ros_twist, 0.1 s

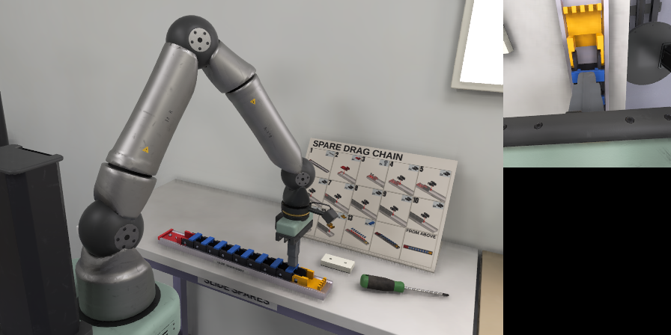R 372 -237 59, 0 0 -100, -100 2 0, 0. Base. Camera -469 -567 603, 83 45 -32, 48 -88 2

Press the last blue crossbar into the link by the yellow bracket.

twist: {linear: {x: 0.000, y: 0.006, z: -0.018}, angular: {x: 0.00, y: 0.00, z: 0.00}}
gripper: {position: 0.000}
cmd_vel: {linear: {x: 0.000, y: 0.000}, angular: {z: 0.00}}
